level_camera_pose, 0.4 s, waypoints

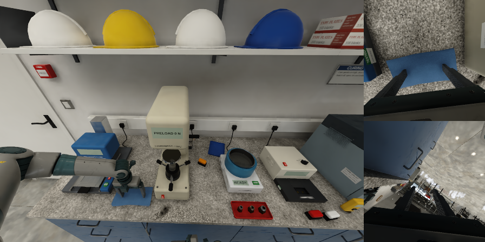R -81 858 117, -96 27 3, 11 48 -87, 60. L -291 776 351, 0 100 0, 100 0 -2, 120. Camera 1658, 0 56 83, 100 0 0
R480715279404527503511548413060 L427694338500600500600500498120

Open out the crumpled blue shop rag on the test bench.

hold
